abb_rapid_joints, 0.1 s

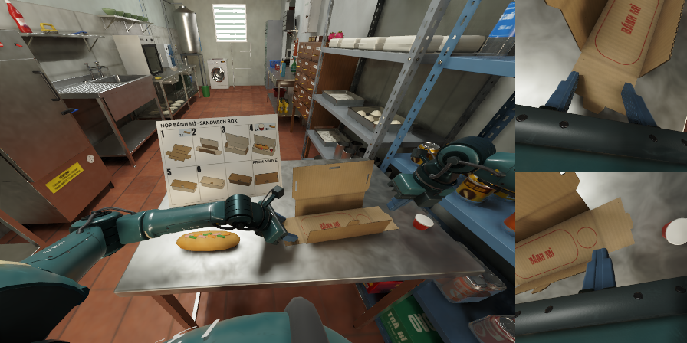R joints 90 58 -91 96 -94 75 27, 525 -292 921, 23 10 -97, 21 -98 -5, 0. L joints 49 36 -72 115 -137 53 20, 443 -3 837, 40 -58 -71, -82 -57 0, 62. Torso joints 355. Base. Camera 112 19 1297, 78 17 -60, 21 -98 0
T_ROB_R: MoveAbsJ [89.8,58.1,-91.3,96.2,-93.9,74.7,26.5], vmax, fine, tool0;
T_ROB_R: g_MoveTo 0.0;
T_ROB_L: MoveAbsJ [48.9,36.1,-71.6,114.9,-136.6,53.5,20.1], vmax, fine, tool0;
T_ROB_L: g_MoveTo 62.3;
Set_torso [355.1];
Set_base [0.0,0.0,0.0];

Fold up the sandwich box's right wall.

T_ROB_R: MoveAbsJ [88.3,57.6,-93.0,88.4,-98.4,69.5,26.1], vmax, fine, tool0;
T_ROB_L: MoveAbsJ [48.6,35.1,-73.0,112.6,-136.1,53.7,18.9], vmax, fine, tool0;
T_ROB_L: g_MoveTo 62.5;
Set_torso [353.8];
Set_base [0.0,0.1,0.0];
